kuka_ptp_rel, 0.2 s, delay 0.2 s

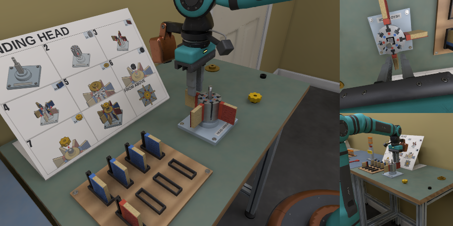R joints -44 -6 107 0 79 17, 440 367 104, 0 0 -100, -45 89 0, 21. Camera -6 640 408, 74 -33 -59, -43 -90 -4

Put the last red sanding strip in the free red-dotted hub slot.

PTP_REL {A1 -4.41, A2 0.89, A3 -0.57, A4 -0.18, A5 -0.47, A6 -17.35}
